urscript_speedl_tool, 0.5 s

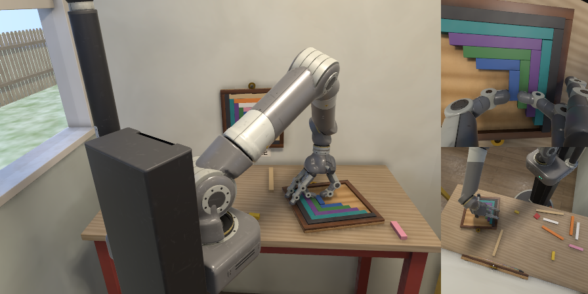R 323 693 1064, -6 99 -15, -99 -8 -9, 12, tips 0 -20 158, 30 106 171, 0 15 160, -30 106 171. Base. Camera 1573, -3 40 92, 100 6 0

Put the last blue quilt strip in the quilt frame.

speedl(in_tool([0.000, 0.000, 0.000, -0.02, 0.01, 0.00]), a=5)
rq_move(231)
set_thumb([0.000, -0.007, 0.002])
set_index([0.000, 0.000, 0.000])
set_middle([0.000, 0.009, 0.004])
set_ring([0.000, 0.000, 0.000])
set_base([0.000, 0.000, 0.000])
